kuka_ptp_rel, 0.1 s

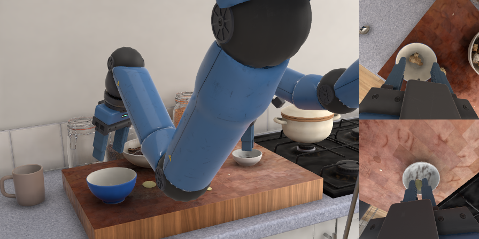R joints -8 53 47 0 -99 -42, 708 -133 115, 1 0 -100, 77 -64 1, 14. L joints 2 35 91 -10 -108 24, 662 272 184, 29 17 -94, 50 -87 0, 55. Torso joints 760. Camera -427 534 558, 89 -37 -27, -39 -92 -4

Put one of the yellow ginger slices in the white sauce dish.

R: PTP_REL {A1 -0.02, A2 0.21, A3 -0.44, A4 0.00, A5 0.21, A6 0.02}
R: GRIP(0.0)
L: PTP_REL {A1 0.00, A2 0.04, A3 -0.12, A4 0.00, A5 0.06, A6 0.01}
